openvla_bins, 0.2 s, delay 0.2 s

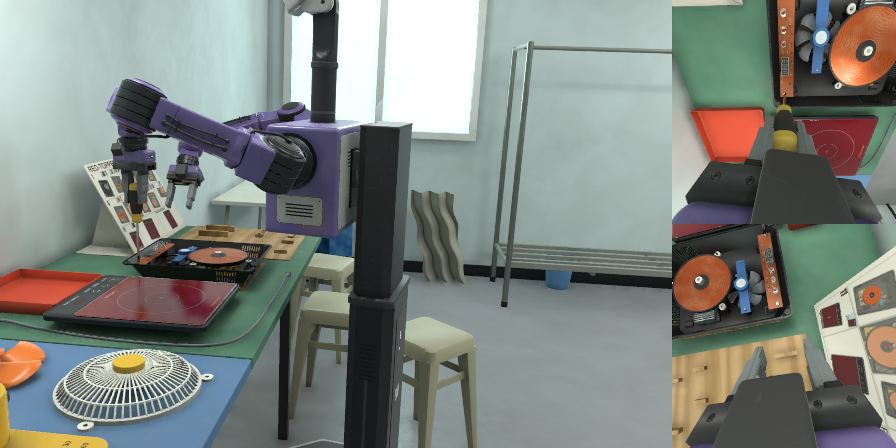R -480 -62 1875, -10 92 -38, -99 -6 10, 54. L -506 -66 1553, -3 98 22, 95 10 -29, 29. Base. Camera 510, 4 -97 -22

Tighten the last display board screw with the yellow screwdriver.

128 128 128 128 128 128 147 128 128 128 124 214 148 0 128 128 128
